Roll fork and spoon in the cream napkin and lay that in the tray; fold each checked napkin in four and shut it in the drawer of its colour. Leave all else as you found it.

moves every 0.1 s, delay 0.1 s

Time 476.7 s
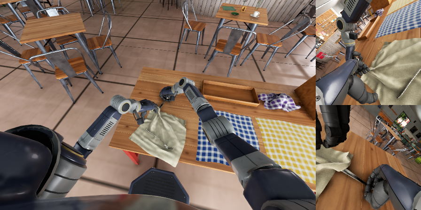C555 R510663378500600500416500554000t518537606i519552607m506543569r490542561l478540556e552599293 L485648338505600504421506439068t515495624i521412625m504412625r487411622l472410609e413620265 E512554

hold
hold
L500499498
hold
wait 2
L501498497t500495500i500505500m500505500r500504500l500504500
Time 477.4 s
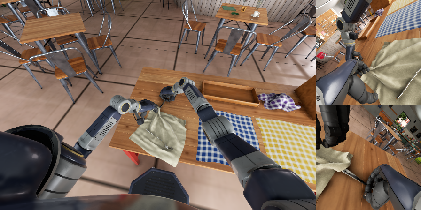C555 R510663378500600500416500554000t518537606i519552607m506543569r490542561l478540556e552599293 L484648338505600504421506439068t515495624i521412625m504412625r487411622l472410609e413620264 E512554

L500496496l500504500
L499495495t500495500i500505500m500505500r500505500l500503500
L499496495t500495500i500505500m500505500r500505500l500499499
L500497494i500505500m500505500r500505500
L500498493t500496500i500505500m500505500r500505500l499495498
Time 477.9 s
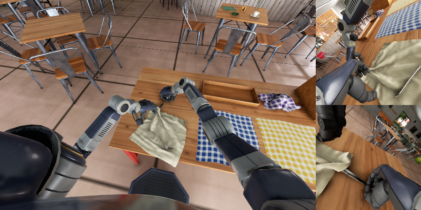C555 R510663378500600500416500554000t518537606i519552607m506543569r490542561l478540556e552599293 L484646336505600504421506439053t515487624i521420625m504419625r487419622l473417611e413620263 E512554

L499499493t500496500i500505500m500505500r500505500l499492498
L498499492t499496500i500505500m500505500r500505500
L498499491t499496500i500505500m500505500r500506500
L498499491t500496500i500505500m500505500r500506500
L498499492t500496500i500505500m500505500r500506500
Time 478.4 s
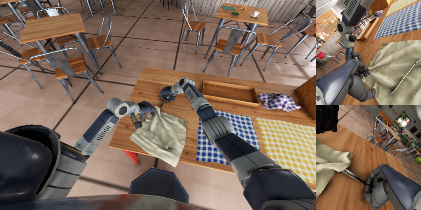C555 R510663378500600500416500554000t518537606i519552607m506543569r490542561l478540556e552599293 L483645332505600504421507439040t515482624i521427625m504427625r487427622l472410609e412621259 E512554

L498499492t500496500i500505500m500505500r500506500
L498499492t500496500i500505500m500505500r500506500
L499500492t500496500i500505500m500505500r500506500
L499500493t500496500i500505500m500505500r500506500
L499499495t500496500i500505500m500505500r500506500
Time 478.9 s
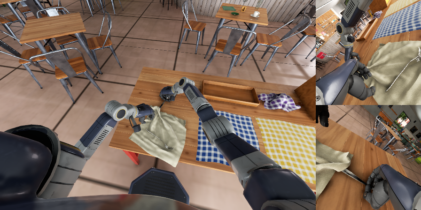C555 R510663378500600500416500554000t518537606i519552607m506543569r490542561l478540556e552599293 L482645329505600504421507439026t515476624i521435625m504435625r487436622l472410609e411620255 E512554

Lt500496500i500505500m500505500r500506500
Lt500496500i500505500m500505500r500506500
Lt500496500i500505500m500505500r500506499
Lt500496500i500505500m500505500r500506499
Lt500496500i500505500m500505500r500506500
